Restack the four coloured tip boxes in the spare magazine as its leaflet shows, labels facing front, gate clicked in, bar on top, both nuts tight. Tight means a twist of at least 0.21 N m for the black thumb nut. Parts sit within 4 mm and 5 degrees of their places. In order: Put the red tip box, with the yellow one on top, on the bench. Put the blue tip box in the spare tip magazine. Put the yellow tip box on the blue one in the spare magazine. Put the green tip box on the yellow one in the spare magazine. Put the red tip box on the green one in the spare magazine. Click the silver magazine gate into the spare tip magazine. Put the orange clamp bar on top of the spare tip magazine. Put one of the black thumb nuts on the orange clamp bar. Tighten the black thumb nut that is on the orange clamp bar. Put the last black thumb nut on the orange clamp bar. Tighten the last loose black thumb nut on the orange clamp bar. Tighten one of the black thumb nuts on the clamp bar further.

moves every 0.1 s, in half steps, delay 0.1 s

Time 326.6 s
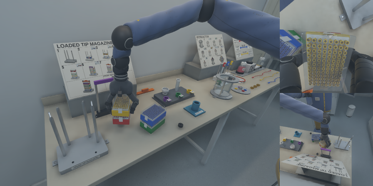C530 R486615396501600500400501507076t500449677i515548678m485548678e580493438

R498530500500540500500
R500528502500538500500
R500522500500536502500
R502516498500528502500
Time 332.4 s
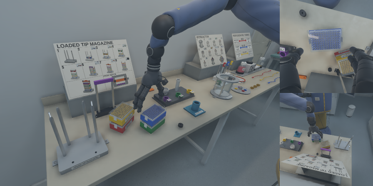C530 R522604402500600500423500436146t500415677i515584678m485583678e612480450

hold
R502498498
hold
hold
hold
R502498498
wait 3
R500510498500498500500
R500526500502496500500t500503500i500498500m500498500e490512502
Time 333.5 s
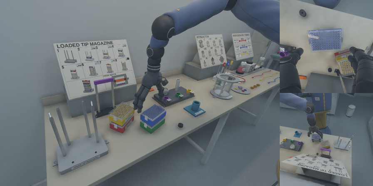C530 R522605402500600500423500436146t500415677i515584678m485583678e612480450

R500544500502496500500t500504501m500498501e484522503
R498554498500496500500t500503500m500497500e483530506
R500550498t500502500i500499500m500498500
R502534498t500507501i500495501m500494501
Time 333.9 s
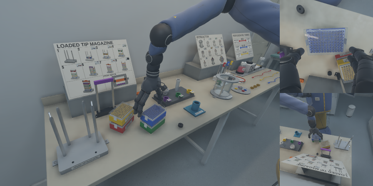C530 R522613403500600500425500434141t500418677i515581679m485581679e609483450

R502514498t500499500i500499500m500499500
Rt500504501i500496501m500496501
Rt500498499i500501499m500501499
Rt500504500i500497500m500497500
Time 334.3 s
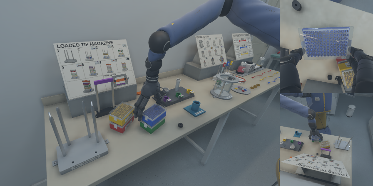C530 R522618403500600500425500434135t500421678i515579679m485578679e608486451

Rt500504499i500496499m500496499
Rt500510499i500490499m500490499
Rt500506499i500495499m500496499
Rt500505501i500496501m500496501
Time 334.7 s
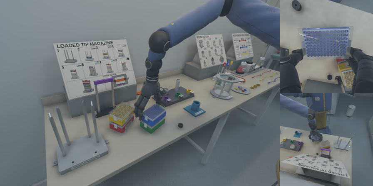C530 R522618403500600500425500434119t500429677i515571678m485570678e608486451

Rt500512502i500491502m500492502
Rt500519502i500484503m500486502
hold
Rt500518500i500478501m500489500
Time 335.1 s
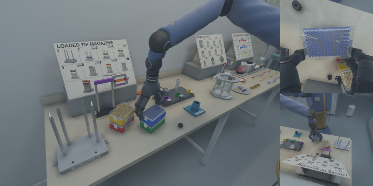C530 R522618403500600500425500433109t500434678i515573679m485558680e608486451

Rt500516499m500494499
Rt500513499i500481500m500498499
Ri500477501
Rt500516500i500474501m500498500
R502494498t500517500i500473502m500497500
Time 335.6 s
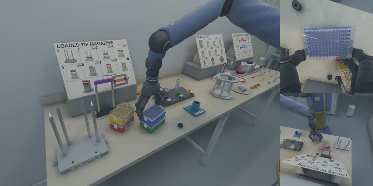C530 R522618403500600500425500433106t500435677i515574677m485553679e608486451

R501484496t500523499i500468500m500492499
R499472496m500493499
R499472494500496500500
R496478493500488500500
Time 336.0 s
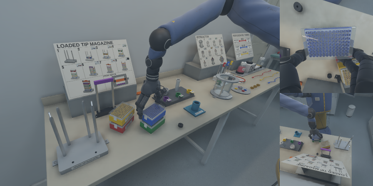C530 R522615402500600500425500433102t500436677i515575677m485546678e609485451

R496480489502478500500
R495478487502468500500
R492476481500464500500e491480488
R491474477500462500500
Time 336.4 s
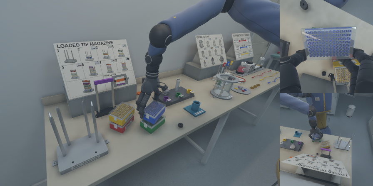C530 R520611400500600500441500419101t500437677i515575677m485545678e608481449

R488470472500460500500
R487472468500460500500
R486474464500462500500
R485476460500462498500e475478477
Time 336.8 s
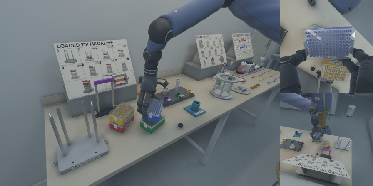C530 R518606395499600500463500407101t500437677i515575677m485545678e605477446

R482476455500462500500e469476472
R477476450500460500500
R476478446500460500500
R476482444500462500500
